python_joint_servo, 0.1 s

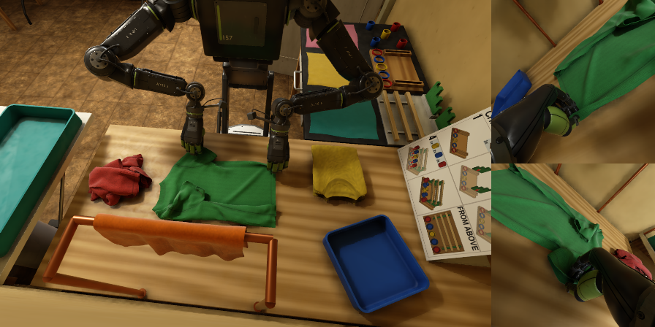R joints 71 43 -113 130 18 -82 107, 369 -137 14, 1 0 -100, 100 -7 1, 11, tips 15 35 124, 21 59 124, 4 62 124, -12 58 121, -28 60 109. L joints 46 46 -78 122 17 -78 78, 418 144 15, 1 -1 -100, -100 0 -1, 3, tips 16 -42 122, 21 -58 124, 4 -60 124, -12 -58 122, -28 -60 109. Torso joints 434. Base. Camera 900 92 812, -51 -5 -86, -10 100 0
right.servo_j([1.243, 0.746, -1.976, 2.260, 0.310, -1.432, 1.876])
right.gripper.move(0.011)
right.move_thumb(0.015, 0.035, 0.124)
right.move_index(0.021, 0.059, 0.124)
right.move_middle(0.004, 0.062, 0.124)
right.move_ring(-0.012, 0.058, 0.121)
right.move_little(-0.028, 0.060, 0.109)
left.servo_j([0.799, 0.807, -1.364, 2.127, 0.297, -1.356, 1.363])
left.gripper.move(0.003)
left.move_thumb(0.016, -0.042, 0.122)
left.move_index(0.021, -0.058, 0.124)
left.move_middle(0.004, -0.060, 0.124)
left.move_ring(-0.012, -0.058, 0.122)
left.move_little(-0.028, -0.060, 0.109)
torso.move(0.434)
base.move(0.000, 0.000, 0.000)

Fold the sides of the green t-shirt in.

right.servo_j([1.239, 0.746, -1.978, 2.255, 0.314, -1.427, 1.875])
right.gripper.move(0.000)
right.move_thumb(0.017, 0.049, 0.119)
right.move_index(0.021, 0.053, 0.123)
right.move_middle(0.004, 0.058, 0.124)
left.servo_j([0.795, 0.806, -1.368, 2.121, 0.300, -1.355, 1.362])
left.gripper.move(0.002)
left.move_thumb(0.016, -0.044, 0.121)
left.move_index(0.021, -0.057, 0.124)
left.move_middle(0.004, -0.059, 0.124)
left.move_ring(-0.012, -0.057, 0.122)
left.move_little(-0.027, -0.059, 0.109)
